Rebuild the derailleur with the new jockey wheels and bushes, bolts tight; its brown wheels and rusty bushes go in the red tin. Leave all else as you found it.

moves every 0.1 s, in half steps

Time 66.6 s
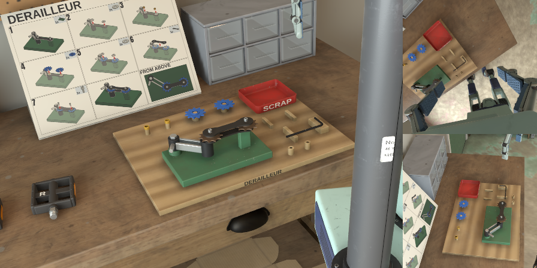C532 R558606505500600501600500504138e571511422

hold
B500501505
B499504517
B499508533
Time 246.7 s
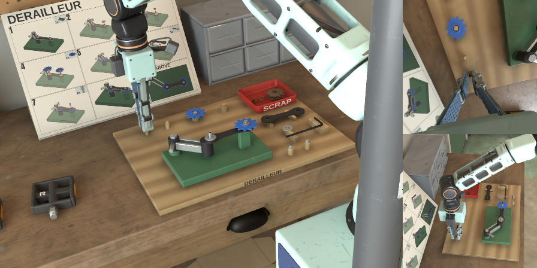C532 R455655516499600501541501409012e509550455

hold
R500500500500500500496
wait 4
R500490500
R502480499
R510470492
R521464480
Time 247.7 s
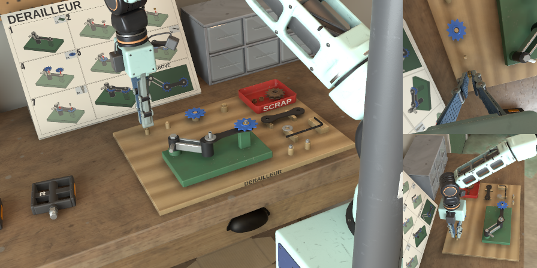C532 R455651515499600501541501409012e510548454

R540456464
R555452451
R562452446
R560458447
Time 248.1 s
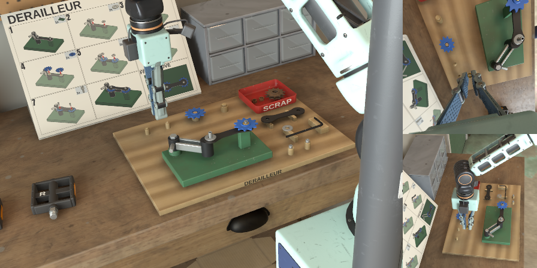C532 R466641505499600502541502409012e519533444

R555470451
R553482452
R561492445
R568498440
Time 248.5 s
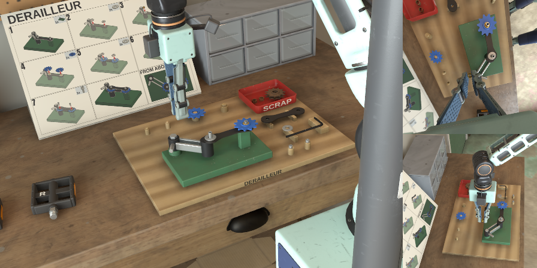C532 R479636494499600501541502409012e529523435

R566500441
R555500451
R537500468
R523502481
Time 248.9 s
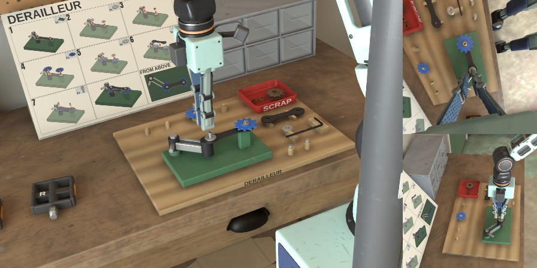C532 R491636483499600501541502409012e537516426

R510502492
hold
hold
hold
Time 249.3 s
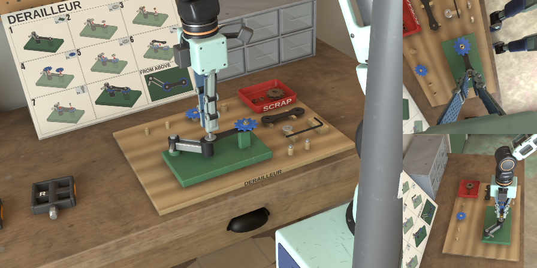C532 R492636482499600501541501409012e538516426

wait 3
R500504500
R499510498
R499510498
R500508500
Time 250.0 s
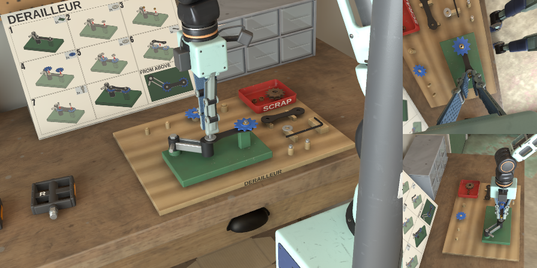C532 R492638482499600501541501409012e537516426

R500506500
R500506500
hold
hold
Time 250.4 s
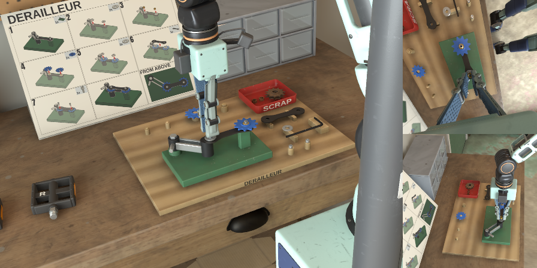C532 R492639482499600501541501409012e537517427

hold
R498506501
R500512500
R500512500
R500506500
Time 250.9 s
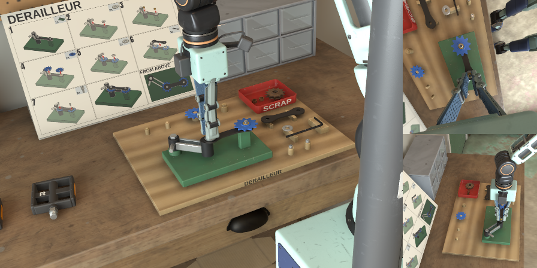C532 R492641482499600501541501409012e536517428

hold
hold
hold
R500500500500500500511
hold
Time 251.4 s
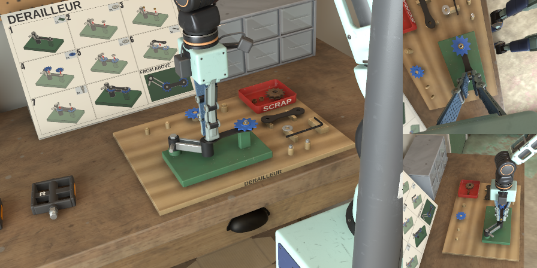C532 R492641482499600501541501409013e536517428

hold
hold
hold
hold
R500490500
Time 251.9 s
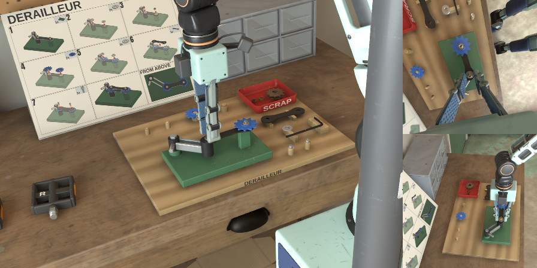C532 R492641482499600501541501409023e536517428

R501478502
R498474511
R494478525500500500539
R489490553
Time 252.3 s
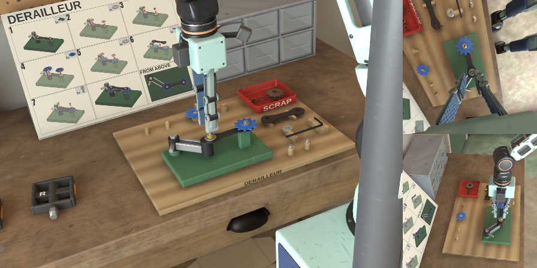C532 R491636485499600501541501409024e537517427

R483500578e478526552
R480504592
R480504592
R482506576
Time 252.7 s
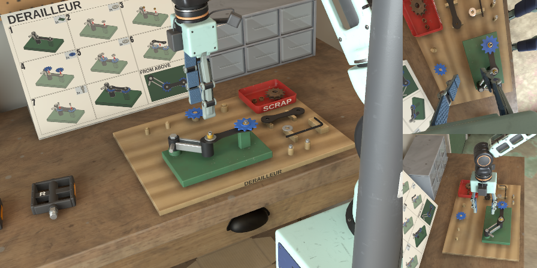C532 R488636503500600500541500409062e531524440

R485514565
R486530562
R485546567
R485550567
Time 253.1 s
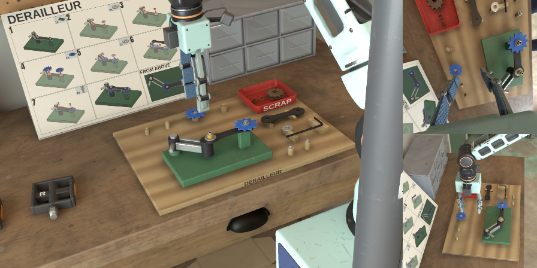C532 R484643518500600500541500409062e526534451

R487544560
R490532544
R494520525
R498506511
